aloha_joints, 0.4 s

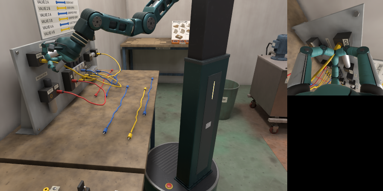R joints -97 48 56 -12 -66 89, 135 684 1097, 71 54 -45, 67 -35 65, 7, tips 0 -12 135, 10 6 135, -11 6 135. Torso joints 786. Base. Camera -690 864 1290, 71 -56 -42, -62 -78 -2
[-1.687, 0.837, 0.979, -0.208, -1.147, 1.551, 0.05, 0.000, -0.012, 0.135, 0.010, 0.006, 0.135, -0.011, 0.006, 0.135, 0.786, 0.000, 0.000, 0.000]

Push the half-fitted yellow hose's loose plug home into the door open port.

[-1.680, 0.852, 0.948, -0.204, -1.131, 1.547, 0.02, 0.000, -0.010, 0.135, 0.008, 0.004, 0.134, -0.008, 0.005, 0.134, 0.786, 0.000, 0.000, 0.000]
